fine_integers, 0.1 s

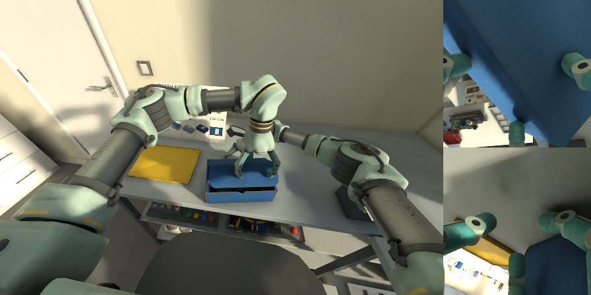R 605 58 886, 0 63 -78, -99 -12 -9, 44, tips 0 -30 147, 26 15 146, -26 15 147. L 441 -39 1021, -13 -3 -99, 97 19 -13, 91, tips 0 53 146, 46 -27 146, -46 -27 146. Base. Head 9 42. Camera 110 13 1406, 73 12 -67, 16 -99 0
60488,5784,88588,-19437,16679,5943,4449,0,-3016,14663,2621,1504,14640,-2632,1511,14675,44144,-3871,102133,-19383,-23599,1585,9088,0,5318,14642,4605,-2750,14621,-4612,-2711,14624,0,0,0,1656,7333

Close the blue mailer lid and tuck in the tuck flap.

60478,5792,88602,-19449,16663,5953,4479,0,-3025,14662,2570,1465,14638,-2621,1513,14680,44287,-3787,101503,-19831,-24151,201,7165,0,4418,14542,3405,-1950,14521,-3412,-1911,14524,-16,6,0,1654,7333
